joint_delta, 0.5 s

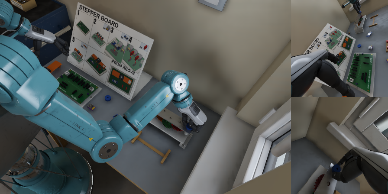R joints 5 26 35 95 -15 -99 69, 280 -637 118, 0 0 -100, -32 -95 0, 11, tips 15 28 124, 16 65 126, 6 44 71. L joints 39 20 -59 119 33 -80 18, 367 -15 180, 0 0 -100, -59 80 0, 96, tips 15 12 123, 21 -106 124, 4 -106 125. Torso joints 405. Base. Camera -119 -539 786, 57 12 -81, 31 -95 7

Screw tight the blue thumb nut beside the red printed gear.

R501500500499500500500505t490498500i509502500m500500500 B500500500
